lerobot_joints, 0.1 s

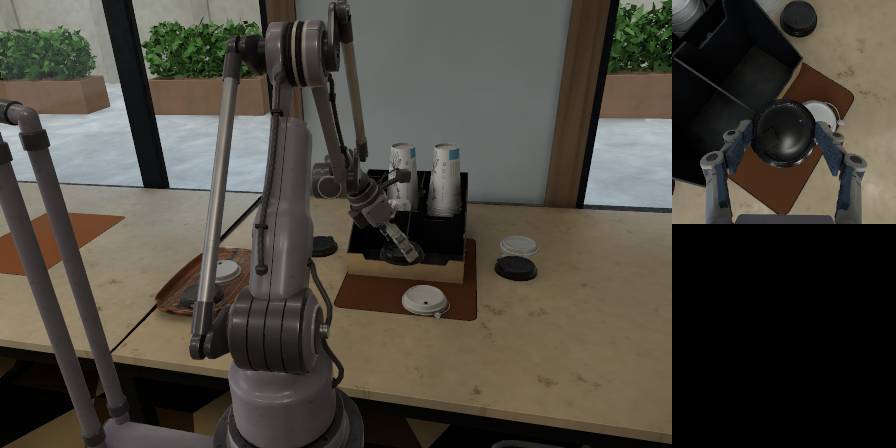R joints -5 40 141 -29 76 -114, 545 -61 107, 28 -45 -85, -84 -54 1, 79. Camera -378 -170 593, 88 24 -42, 24 -97 -5
{"j1.pos": -5.5, "j2.pos": 39.5, "j3.pos": 140.6, "j4.pos": -29.2, "j5.pos": 76.5, "j6.pos": -113.7, "grip.pos": 74}

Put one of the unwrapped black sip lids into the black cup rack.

{"j1.pos": -0.8, "j2.pos": 41.0, "j3.pos": 136.4, "j4.pos": -26.3, "j5.pos": 71.7, "j6.pos": -122.6, "grip.pos": 69}
